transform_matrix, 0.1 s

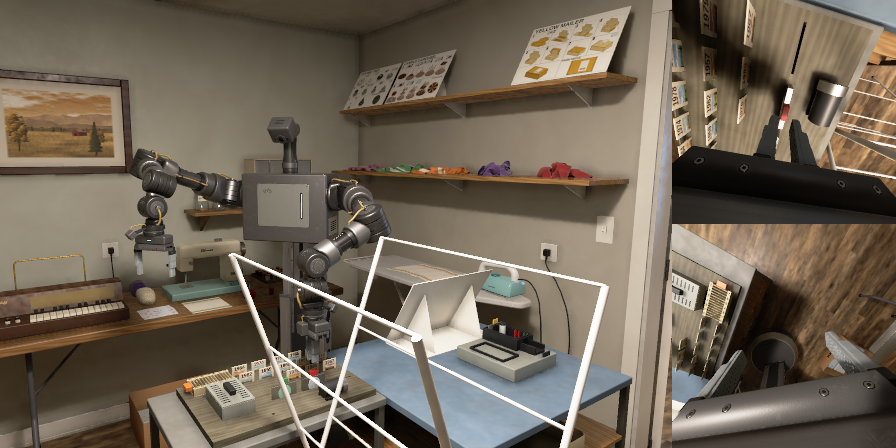R 580 -255 1142, 0 0 -100, 0 -100 0, 110. L 570 271 916, 0 0 -100, 64 76 0, 17. Base. Camera 1854 716 1502, -95 -28 -14, -28 96 0
right matrix: 1.000 0.000 -0.001 0.580 0.000 -1.000 0.000 -0.255 -0.001 0.000 -1.000 1.142; gripper: 0.110
left matrix: -0.765 0.644 0.000 0.570 0.644 0.765 -0.003 0.271 -0.002 -0.002 -1.000 0.916; gripper: 0.017
base: 0.000 0.000 0.000

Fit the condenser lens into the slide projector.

left matrix: -0.765 0.644 0.001 0.570 0.644 0.765 -0.003 0.272 -0.002 -0.002 -1.000 0.908
